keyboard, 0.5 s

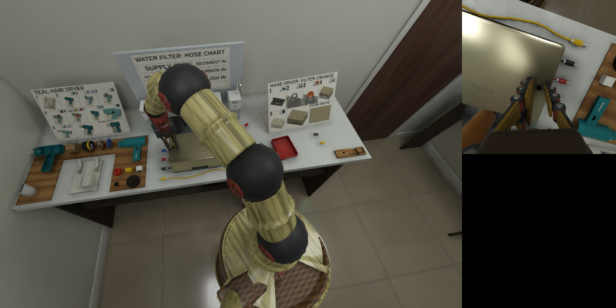R -299 859 560, 0 100 0, -88 0 -48, 20. Head -32 59. Camera 987, 0 86 51, 100 0 0

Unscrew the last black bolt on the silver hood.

> w1 i1 e41
